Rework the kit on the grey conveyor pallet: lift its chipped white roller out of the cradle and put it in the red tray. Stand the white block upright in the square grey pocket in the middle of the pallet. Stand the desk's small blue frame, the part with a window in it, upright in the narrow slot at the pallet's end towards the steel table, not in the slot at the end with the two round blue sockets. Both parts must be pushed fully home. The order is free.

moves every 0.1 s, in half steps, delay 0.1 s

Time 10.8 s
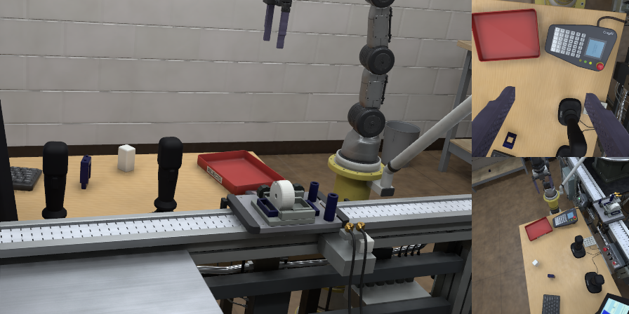C521 R534591699500600500535500407080e603550712

hold
R500502496500502500500
R499504488500506498500
R500506478498510496500
R502508468498512496500
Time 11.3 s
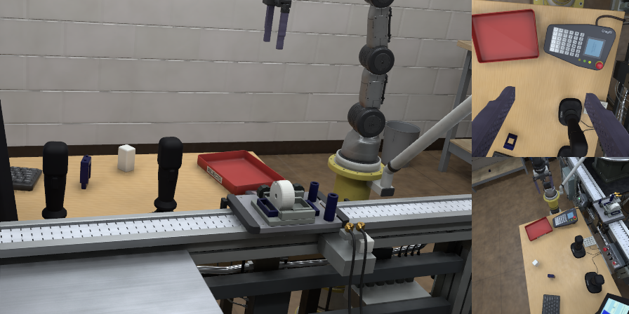C521 R534592697501600500533500405080e603550712

R503512456498516496500
R502516446498520494500
R503520438497526492500
R503526428495530492500
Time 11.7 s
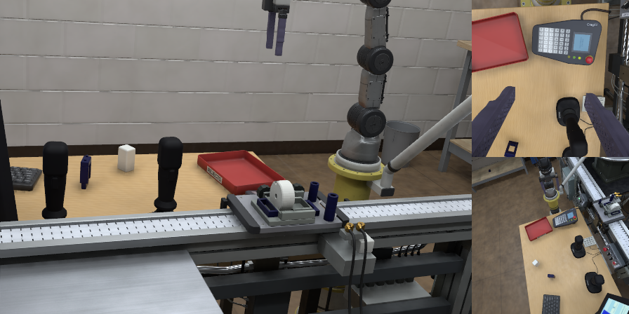C521 R535596685505600498517497401080e599550709

R504526421495530492500
R504522421495530490500
R504520423493532490500
R504522423493532490500
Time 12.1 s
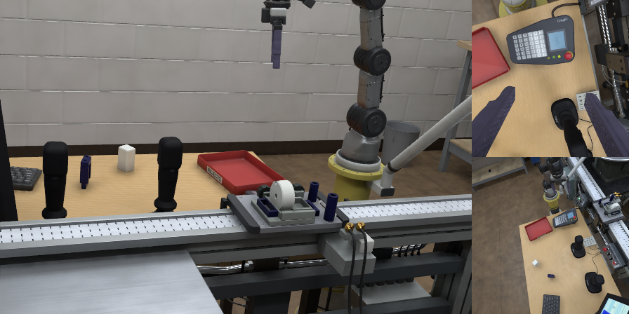C521 R536601668511599493493493400080e593552705

R506524423495532492500
R504524423495532492500
R504522423495530490500
R502522424495530490500
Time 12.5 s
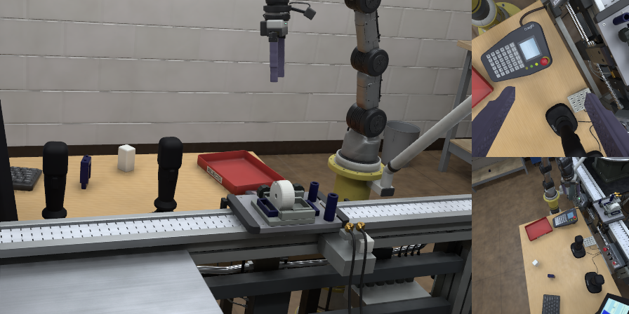C521 R537606651515598487469492405080e589554699

R502522424495532490500
R500520422493532492500
R500520420493532492500
R502522420495532490500
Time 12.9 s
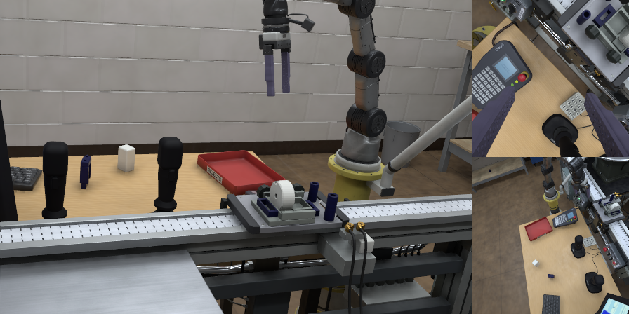C521 R537610636517597481450491414080e585556693

R502524422495530490500
R502522424495530492500
R502522424495532492500
R502522422493532490500
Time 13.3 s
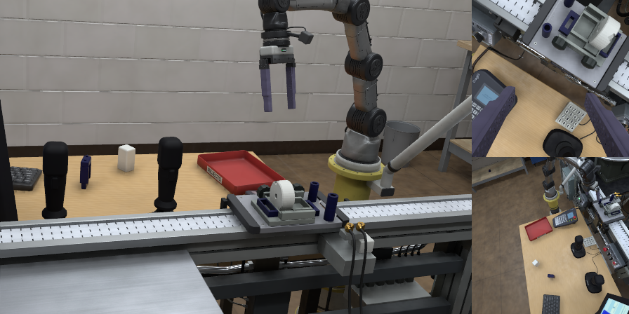C521 R538615619518595474430493428080e581560686

R502522420493532490500
R500522420495532492500
R499520428495528492500
R499518436495526492500
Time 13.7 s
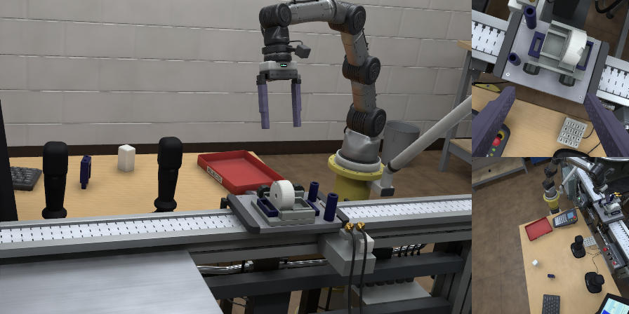C521 R538620600517592466414497449080e577566675

R500514444496522494500
R498512452498518496500
R497510462498514496500
R500510472498510496500
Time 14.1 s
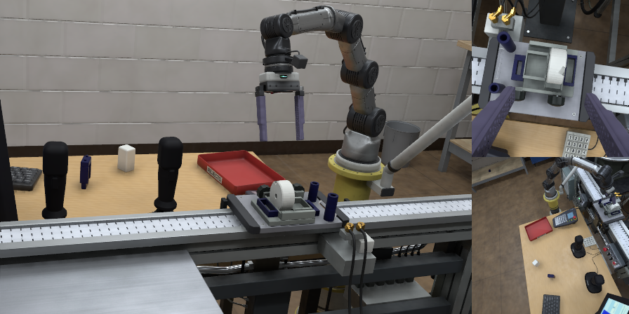C521 R538623590516591462408500462080e575570669

R501506484498506498500
hold
R500500500
hold
R500500500500500500496
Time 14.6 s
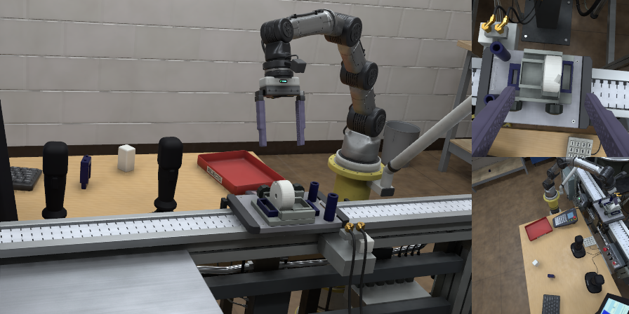C521 R538624587515591461407500465080e575571668

R500502500
R502508498500500500495
R502514494
R501518492500500500496
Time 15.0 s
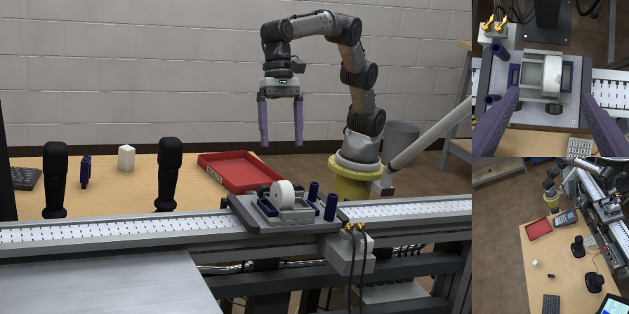C521 R538625587515591461406500465071e575571668

R501522490
R503526486500500502495
R503532484
R505536484500500500496
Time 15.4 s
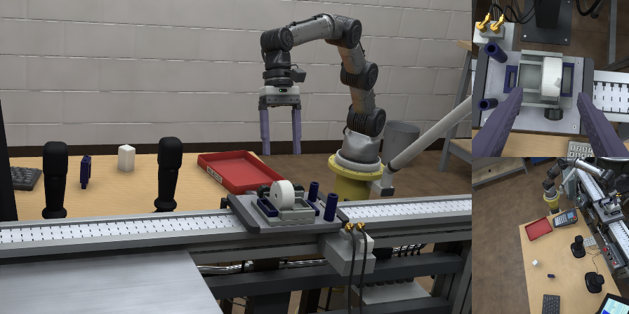C521 R539629585515591461407500465062e575572667

R505540484
R505542484500500500495
R505542486
R507540485
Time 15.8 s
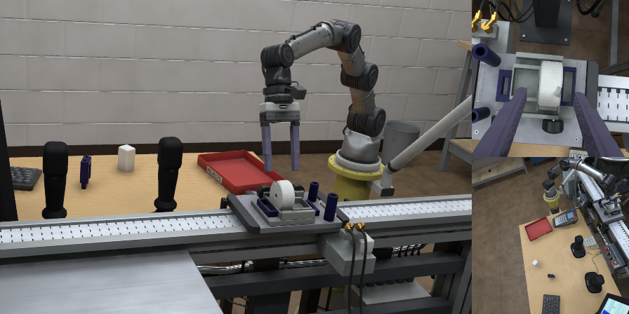C521 R540639581515591461407500465053e574575663

R507536485498500500500
R507534485
R505528488
R503524490
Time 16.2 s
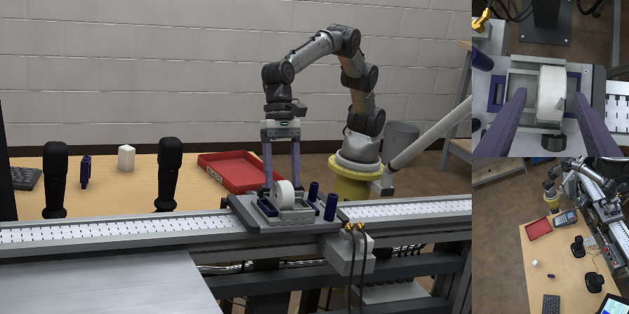C521 R541647578515591461407500464053e574578661

R503518492
R504514494
R502508496
hold
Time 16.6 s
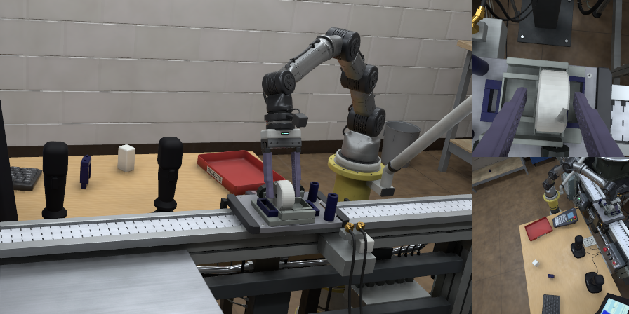C521 R542650576515591461407500465053e574579659

hold
R500498500500500500460
R500498500500500500460
R500500500500500500460
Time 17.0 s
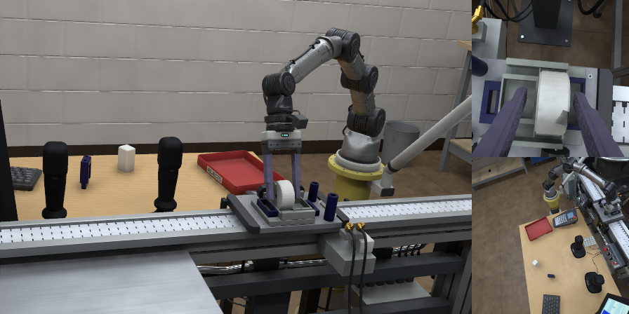C521 R542651576515591460407500465039e574579659

R500500500500500500461
hold
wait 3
R500492500
R500484500
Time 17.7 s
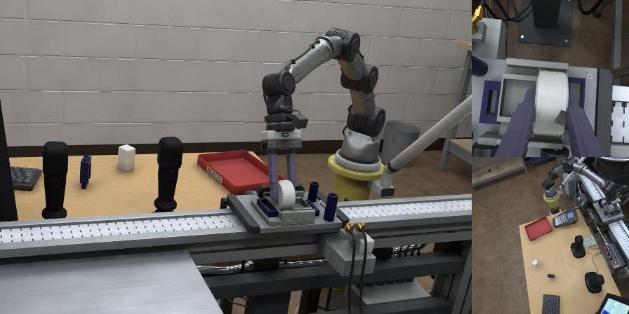C521 R542650576515591461407500464030e574579659

R502472500
R502464500
R504452500
R502444502
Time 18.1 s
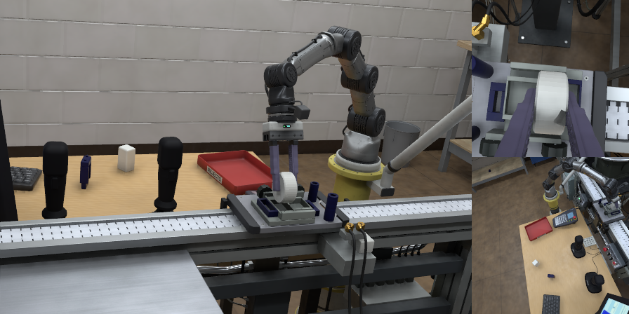C521 R542644576515591461407500464030e574578660

R500440504
R497442510500498500500
R496450524502494502500
R497460540504492502500
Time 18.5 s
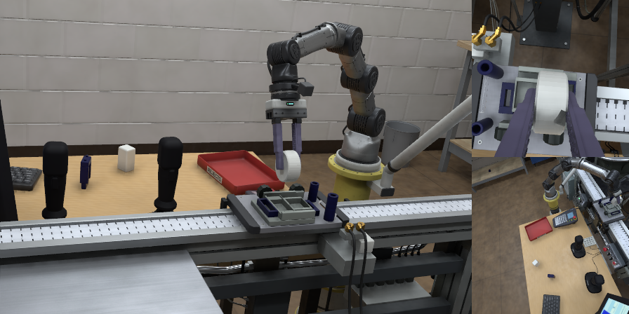C521 R542632578515591461407500463030e575576661

R494474557504488504500
R489490571504484504500
R490500581506482504500
R493506589506480504500
